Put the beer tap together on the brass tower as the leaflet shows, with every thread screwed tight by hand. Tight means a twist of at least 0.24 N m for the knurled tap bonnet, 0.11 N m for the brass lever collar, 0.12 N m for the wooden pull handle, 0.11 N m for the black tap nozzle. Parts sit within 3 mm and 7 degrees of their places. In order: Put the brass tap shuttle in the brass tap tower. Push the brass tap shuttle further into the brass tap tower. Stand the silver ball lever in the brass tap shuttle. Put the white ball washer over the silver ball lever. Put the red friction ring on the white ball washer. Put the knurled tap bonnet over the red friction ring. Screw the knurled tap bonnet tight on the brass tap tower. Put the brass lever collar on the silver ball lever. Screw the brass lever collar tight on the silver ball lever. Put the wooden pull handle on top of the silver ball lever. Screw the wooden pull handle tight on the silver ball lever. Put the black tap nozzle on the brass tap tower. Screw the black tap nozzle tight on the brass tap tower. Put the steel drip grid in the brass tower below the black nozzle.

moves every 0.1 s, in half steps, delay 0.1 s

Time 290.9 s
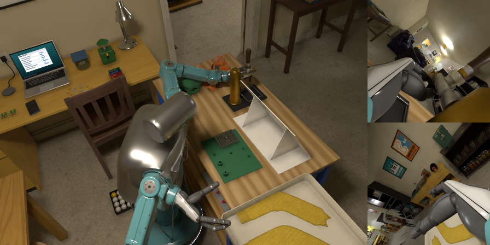C547 R507706347598500520519529406096t515488623i521606624m504606625e430746314 L564767571571484431430500428007t514470624i516442624m507456563e448753581

L499500492500472500500
L500502494502484500500
hold
hold
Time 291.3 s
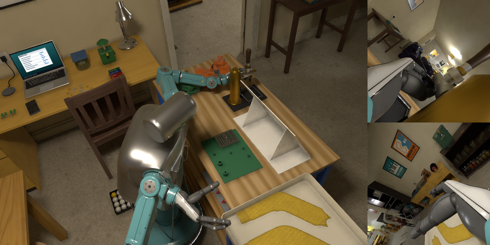C547 R507706347598500520519529406096t515488623i521606624m504606625e430746314 L564767571581484444443500418006t515469623i516440624m507455563e442762579

L502500500500500500500t503484495
Lt501492498i501507498
L502500498500502500500t499500500i500499500
L504500498500506500500t500501500
L504500500500510500500t500502500i500499500
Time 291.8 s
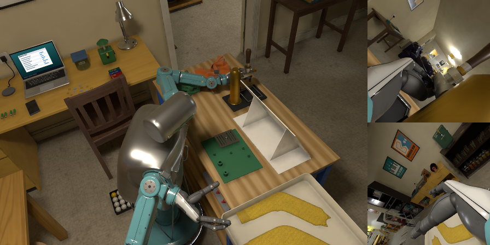C547 R507706347598500520519529406096t515488623i521606624m504606625e430746314 L564767571581484443442500418007t514469624i516438624m507455563e442763579

L506498504502518500500t500503500i500499500
L503500508502522500500t500504500i500498500
L503502508500524500500i500498500
L504502504500528500500
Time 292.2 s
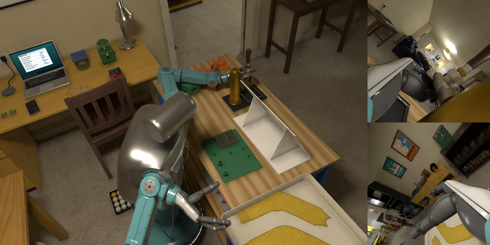C547 R507706347598500520519529406096t515488623i521606624m504606625e430746314 L565767571573484433432500426012t514473624i516436624m507455563e444762579

L508498505500544500500i500498500m500501503
L512498505500564500500t501501501i500497501m500501507
L514502503498572502500t501501501m500502507
L512504501498566502500m500500503
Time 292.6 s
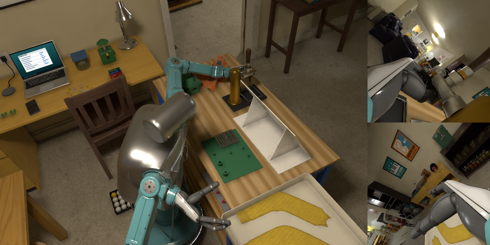C547 R507706347598500520519529406096t515488623i521606624m504606625e430746314 L565767571544485411410501456015t515475624i515433625m507457567e457750582

L510502503500556500500m500500502
L508500503500552500500
L508500501500548500500i500499500m500500502
L508500501500536500500m499500502
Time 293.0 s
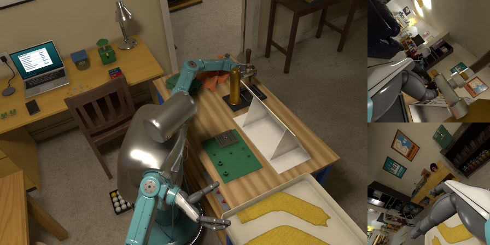C547 R507706347598500520519529406096t515488623i521606624m504606625e430746314 L566767571504485401400500496015t515475625i516432625m507457570e480756581

L506498502498526500500t500501500m499500502
L504498504498520500500m500500502
L502500498500516498500m500500502
L500498494500510498500
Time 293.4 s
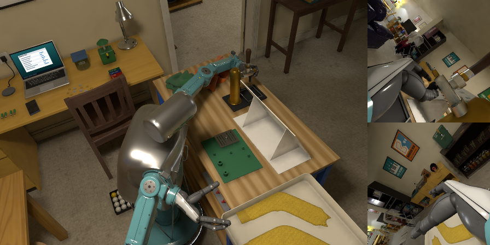C547 R507706347598500520519529406096t515488623i521606624m504606625e430746314 L566768572485484402401499515017t515476625i516431625m506457572e500764573

Lm500499502
hold
hold
Lt500498500i499501500
L500500502t500494500i500507500
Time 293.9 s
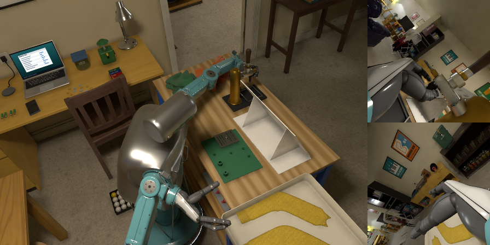C547 R507706347598500520519529406096t515488623i521606624m504606625e430746314 L566767571482484403402500518017t515476625i516431625m506456574e506766568

L500500502500498500500i500510500e489492509
L500500500500496500500t500495500i500506500
L498500502500488500500t500498499i500501499
L498500502500478500500t501493498i501504498m500500499
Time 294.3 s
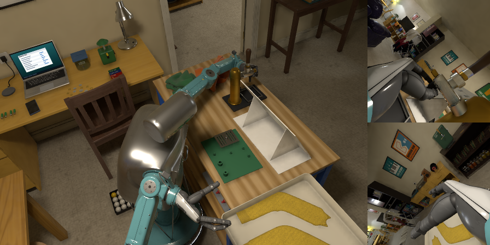C547 R507706347598500520519529406096t515488623i521606624m504606625e430746314 L566767571484484403401500517010t515473625i515439626m506456574e503765571

L496500502500474500500t501485496i502511496m500500497
L494500500500468500500t502478493i503518493
L494500500500456500500t502479493m500500497
L490498499502446500500t502479493m500500497
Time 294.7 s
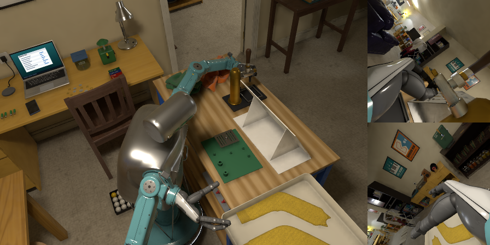C547 R507706347598500520519529406096t515488623i521606624m504606625e430746314 L566767571501484401400500499007t515471624i516442624m506456572e485758579

L490498497502444500500t502479493m500500497
L492500495500444500500m500500497e398486503
L492500495500448500500i503516494m500500497e412502498
L494500496500452500500e420518492
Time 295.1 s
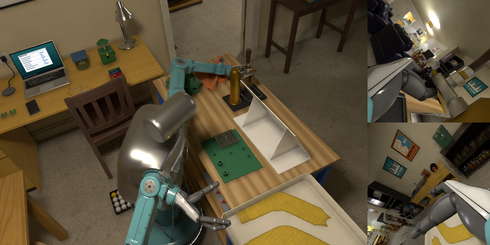C547 R507706347598500520519529406096t515488623i521606624m504606625e430746314 L565767571540484410408501460006t515470624i516442624m507456569e461752582

L494500496500452500500m500500497
L494498496500452500500e435556485
L496498498500460502500m500500497e451572482
L498500496500472502500e469576484
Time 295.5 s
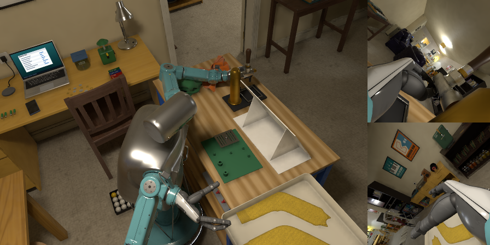C547 R507706347598500520519529406096t515488623i521606624m504606625e430746314 L564767571569484430429501430006t515470624i516442624m507456566e446760580

L500498494500482498500
L500498494500484498500m500499498e493538489
L500500496502488500500e498512496
L502500496502494502500e502500500
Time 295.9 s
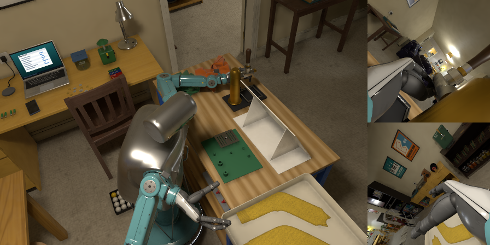C547 R507706348598500520519529406096t515488623i521606624m504606625e430746314 L564767571580483442441500419006t515469624i516441625m507455564e441773577

L502500498t503482494i503518492
hold
hold
hold
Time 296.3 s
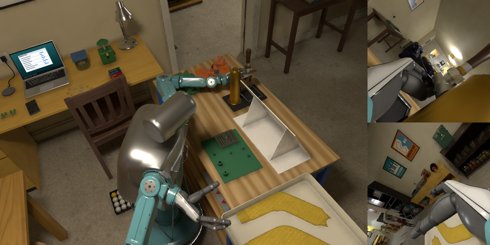C547 R507706347598500520519529406096t515488623i521606624m504606625e430746314 L564767571581484444443499418006t515468623i517440625m507455562e440773576

Le504482506
Le507466511
Le511458511
Le507458511
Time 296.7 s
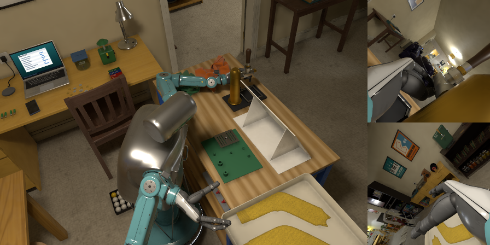C547 R507706347598500520519529406096t515488623i521606624m504606625e430746314 L564767571581485444443499418006t516468623i517440625m507455562e441770577

Lt501489497i501513496e511464509
Lt500497499i500503499
L504498498500502498500t500501500i500499500e510484505
L504498500500506498500t500502500i500499500e504496502
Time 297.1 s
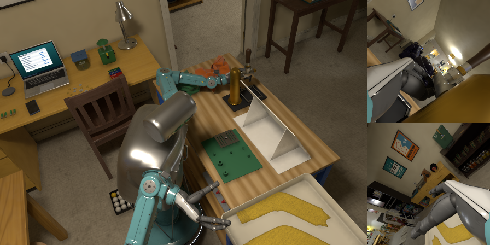C547 R507706347598500520519529406096t515488623i521606624m504606625e430746314 L564767571581484444443499418007t515469623i517439625m507455562e442764579

L504498500502512498500t500502500i500499500e504508500
L504498502502518498500t500502500i500498500e504514500
L504500506500520500500t501503500i501497500e510498503
L503502508500520502500t500503500i501497500
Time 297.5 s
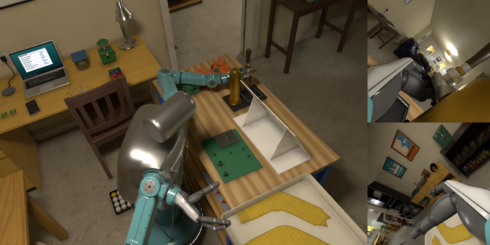C547 R507706347598500520519529406096t515488623i521606624m504606625e430746314 L565767571575484436435501424011t515471623i517437625m507455562e443765579

L504504504500522502500i500498500m500500501
L506498502500532500500t500501500
L508498505500550498500i499499500m500501503
L512500505500564500500t500501500i499498500m500501505
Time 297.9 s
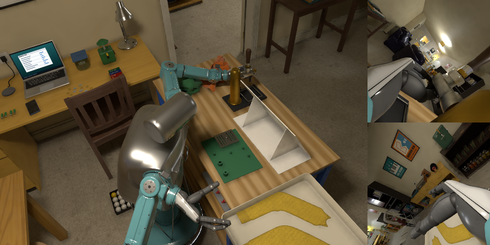C547 R507706347598500520519529406096t515488623i521606624m504606625e429746314 L565767571560484422421501439015t515474624i517434625m507455563e449755581

L512504503498566502500m500501505
L510502501498560502500
L510500501500554500500m500500502
L510500503500552500500m500501503
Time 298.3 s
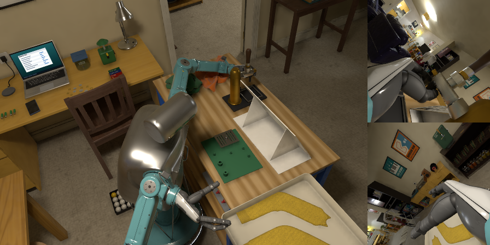C547 R507706347598500520520529406096t515488623i521606624m504606625e429746314 L566767571520484403402500480016t515475624i516432625m507456568e470753582

L508500503500546500500t500501501i499499500m500501504
L506500500500534500500m500500504e597528465
L506498502498524500500
L504496500498520498500m500500502
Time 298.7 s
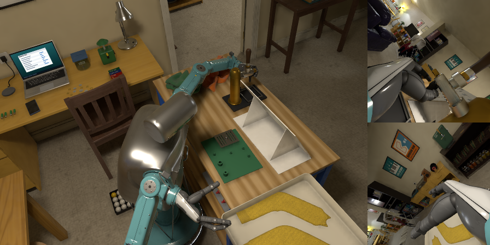C547 R507706347598500520519529406096t515488623i521606624m504606625e430746314 L566768571490484402400499510017t515476624i515431625m507457572e492761577

L500500496500514500500
hold
hold
hold
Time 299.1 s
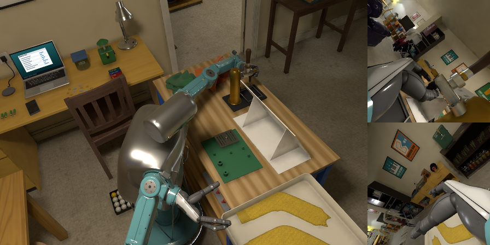C547 R507706347598500520519529406096t515488623i521606624m504606625e430746314 L566767571483484403402499518017t515476624i515431625m507457574e505765570

hold
Lt500496500i500503500
Lt500494500i500508500
L500500500500498498500i501510500
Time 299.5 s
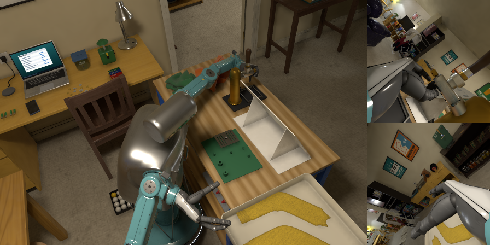C547 R507706347598500520519529406096t515488623i521606624m504606625e430746314 L566767571483484403402499518014t515474625i515432625m507457574e505765570

L502500502500496498500t499500500i500504500
L500500502500488500500t500499499i500502500
L498500500500480500500t500492498i500504498
L492500501500474500500t502483496i502512496m500500497
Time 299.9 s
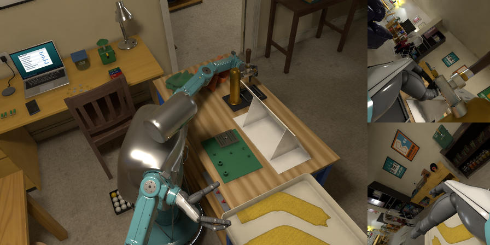C547 R508706347598500520519529406096t515488623i521606624m504606625e430746314 L566767571488484402401500512011t515474625i516439625m507457574e499763573

L494502502500468500500t502477493i503518493
L494500502500456500500m500500497
L492500499500446500500m500500497
L490500497500442502500t502479493m500500497
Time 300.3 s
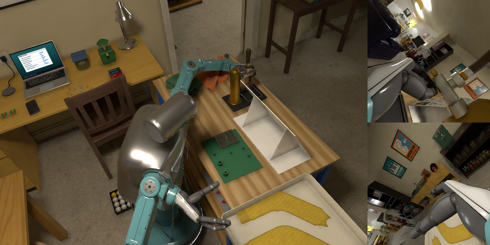C547 R507706347598500520520529406096t515488623i521606624m504606625e430746314 L565767571515484402401501485006t515470624i516442624m507457571e479756581

L490500497500444502500m500500497
L492500497502448500500m500500497e414502498
L492500495502452500500
L494500496500452500500i503517493m500500497
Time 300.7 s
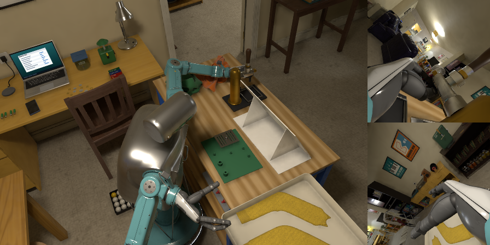C547 R507706347598500520519529406096t515488623i521606624m504606625e430746314 L565767571552484416415501448006t515470624i516441624m507456567e457753582

L494500498500452500500e439556486
L494500500500460500500m500500497
L496500498500472502500e467580480
L498498494500480500500e483556485
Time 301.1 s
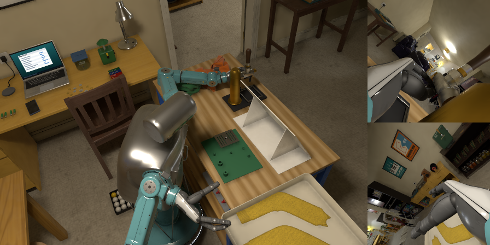C547 R507706347598500520519529406096t515488623i521606624m504606625e430746314 L564767571575484436435500424006t515470624i516441624m507456564e443764579

L498500494502484500500m499499499e491528491
L498500496502488500500e496512496
hold
L502500500
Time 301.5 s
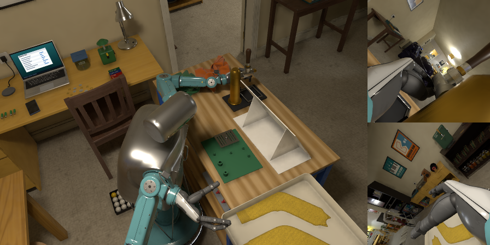C547 R508706347598500520519529406096t515488623i521606624m504606625e430746314 L564767571581484444443500418005t515468623i516440625m506456563e441773577

Lt502483495
hold
hold
hold
Le503474508
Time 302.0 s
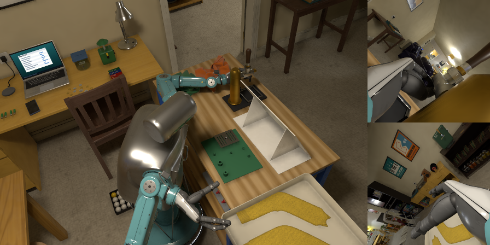C547 R507706347598500520519529406096t515488623i521606624m504606625e430746314 L564767571581484444443500418006t515468624i516440625m506456563e441773577

Lt502486495i503515494
Lt501494498i501506498
L502500500500502500500t500501500i500499500
L500498500500506500500t500501500
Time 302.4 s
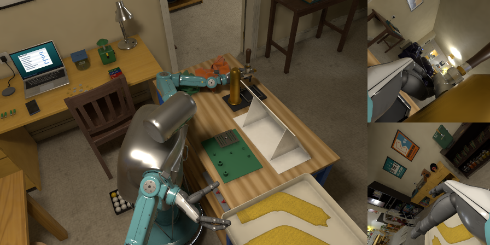C547 R507706347598500520519529406096t515488623i521606624m504606625e430746314 L564767571581484444443500418006t515469624i516440625m506456563e441770577

L502500502500508500500t500502500i500498500
L503500510500508500500t500502500i500498500e502510498
L503500508500514500500t500505500i500495500m500500501e511458513
L502500502500520500500t500504500i499495500m500500504e519428521
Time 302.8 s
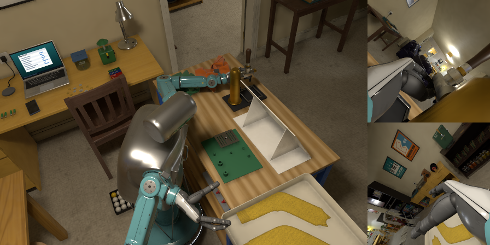C547 R507706347598500520519529406096t515488623i521606624m504606625e430746314 L564767571578484440439500421011t515472624i516437625m506456563e441774576

L502504498500522502500t500503500i499496500m500501504
L502500498498520500500t500501500m500502505
L504500500498520500500i500499500m500501506e529458510
L508498505500536498500e553458512
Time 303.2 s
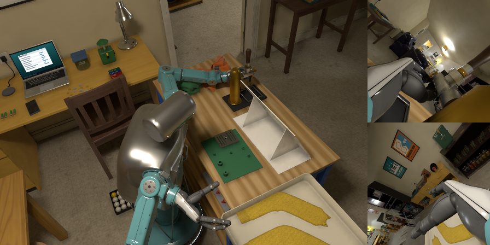C547 R507706347598500520520529406096t515488623i521606624m504606625e431746314 L564767571569484429428500430017t515476624i515432625m506457567e446760580

L512498507500558498500m500499504e585460512
L514502503500570502500m500500502e608480508
L512504501500566504500m500500502e608508502
L508502501500558502500m500500502
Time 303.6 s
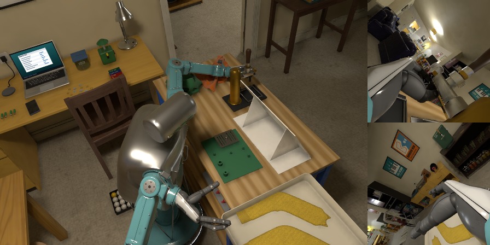C547 R507706347598500520519529406096t515488623i521606624m504606625e430746314 L565767571539484409408501461017t515476624i515431625m506457572e462753582

L508498503498552500500m500499502
L510500501498548500500
L508500501500538500500
L506498502500528498500
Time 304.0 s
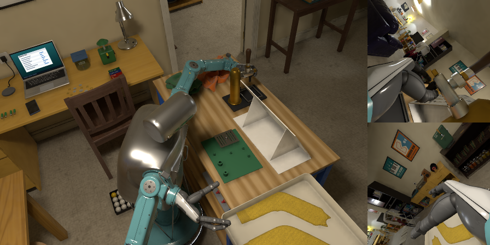C547 R507706347598500520519529406096t515488623i521606624m504606625e430746314 L566768571501484401400499499017t515476624i515431625m506457574e485758579

L504498504498522498500
L502498496500518498500
hold
hold
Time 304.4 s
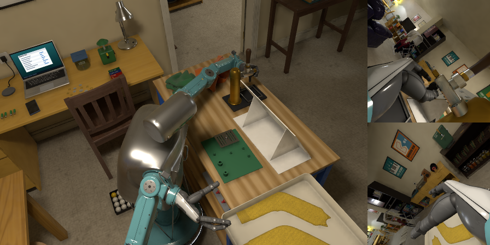C547 R508706347598500520519529406096t515488623i521606624m504606625e430746314 L566768571483485403401499517017t515476624i515431625m506457574e505766569

hold
L500500500
Lt500499500
Lt500494500i500506500
Lt500492500i500508500
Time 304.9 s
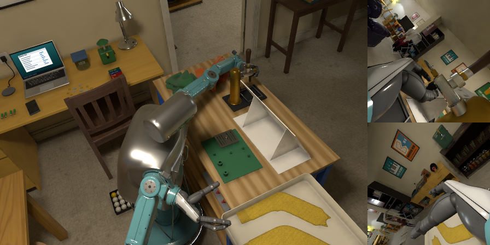C547 R507706347598500520519529406096t515488623i521606624m504606625e430746314 L566767571482485403402500518017t515476624i515431625m506457574e507766568

L500500500500498500500t501496499i501504499m500500499
Lt501490497i501508497m500500497
L500498502500488500500t502483495i502513495
L500500502500478500500t502482494i502513495m500500497
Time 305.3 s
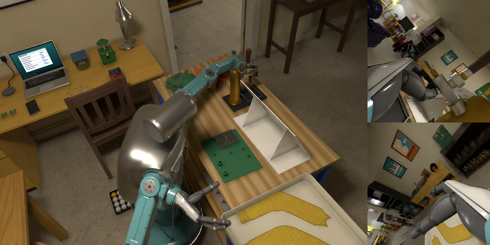C547 R507706347598500520520529406096t515488623i521606624m504606625e430746314 L566767571483485403402500517009t515472624i516438624m506456573e504765570

L494500502500474500500t502479494i502511497m500500497
L496502502500470500500i502512496m500500497
L494500502500458500500m500500497
L492500499500446500500m500500497e372478527
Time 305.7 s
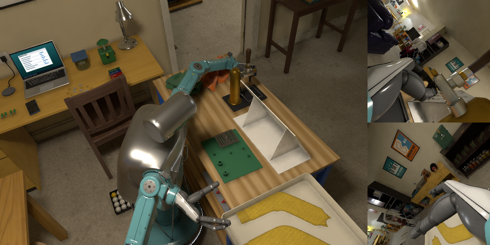C547 R507706347598500520520529406096t515488623i521606624m504606625e430746314 L565767571500484401400500500007t515470624i516441624m506456569e486758579

L490500499500442500500m500500497e377490515
L492500497500444500500
L494500498500450502500m500500497
L494500496500456502500
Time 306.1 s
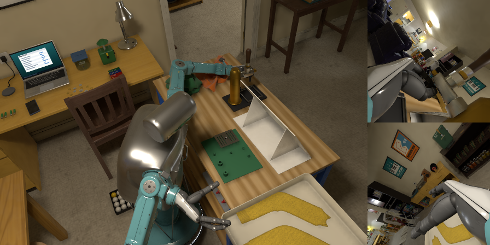C547 R507706347598500520519529406096t515488623i521606624m504606625e430746314 L565767571538484409408501461006t515470624i516441624m506456566e461755582

L494500496502460502500
L494500498502460500500m500499498
L496500498500460500500
L496500498500462500500
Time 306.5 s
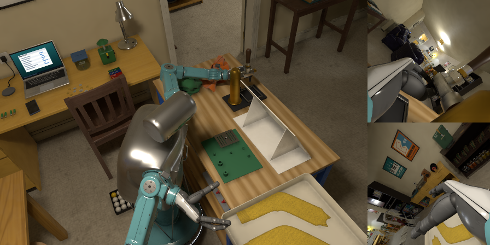C547 R507706347598500520519529406096t515488623i521606624m504606625e430746314 L564767571564484425424500435006t515469624i516440624m507456564e447761580

L496500498500468500500
L498500496500474500500
L500500496e511592457
Le505524488
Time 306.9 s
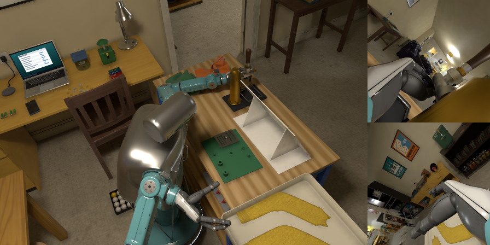C547 R507706347598500520519529406096t515488623i521606624m504606625e430746314 L564767571580484443442500419006t515469624i516440624m507455563e442791570

L502502500500500500500t503484495i503515495
hold
R502502500
hold
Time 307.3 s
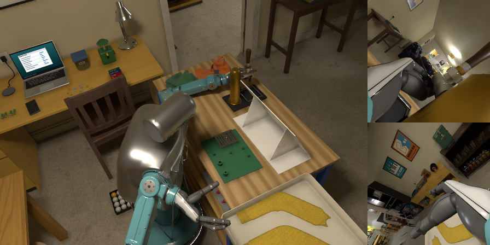C547 R507706347598500520519529406096t515488623i521606624m504606625e430746314 L564767571581485443443500418006t515468623i517439624m507455563e442793568

hold
L500500500500500500500
Le498492504
hold
Le499486508
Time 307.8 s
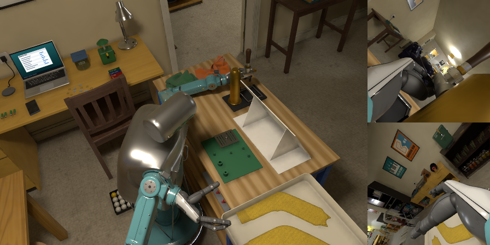C547 R507706347598500520519529406096t515488623i521606624m504606625e430746314 L564767571581485444443500418006t516468623i517439624m507455563e442792568

L502500498
Le497486508
hold
hold
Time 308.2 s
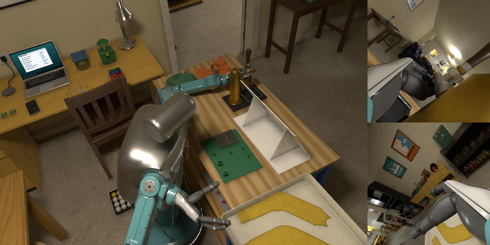C547 R507706347598500520519529406096t515488623i521606624m504606625e430746314 L564767571581485444443500418006t516468623i517439624m507455563e441790570

hold
Lt501489497i501511496
L502500500500502500500t500497499i500503499
L502500500500506500500t500501500i500499500
L504500500500510500500t500501500i500498500
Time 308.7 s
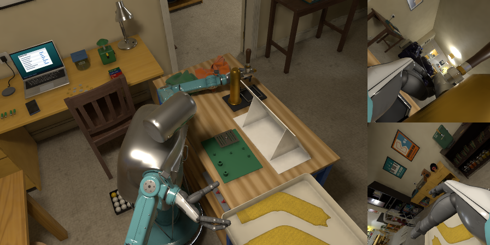C547 R507706347598500520519529406096t515488623i521606624m504606625e430746314 L564767571581485443442500418006t516468624i517439624m507455563e441789570

L506500502500516500500t500502500i500498500
L506498502500520500500t500502500i500498500e512416535
L504500504500520500500t500502500i500498500
L504500504500518500500i500499500
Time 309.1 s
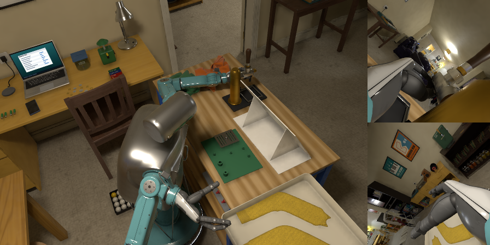C547 R507706347598500520519529406096t515488623i521606624m504606625e430746314 L565767571574485434434500425010t516471624i517436624m507455563e442777576

L504500500500512500500
hold
Lt500501500m500500502
Lt500502500i499498500m500501505
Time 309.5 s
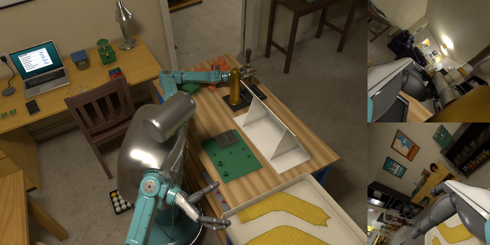C547 R507706347598500520519529406096t515488623i521606624m504606625e430746314 L565767571568485428427500431012t516472624i517435624m507455563e445767579

Li499498501m500501507
Lt500502501i499497501m500501507
Re500500500 Lt500502501m500500506e502482504
Li499498500m500501503e506464506
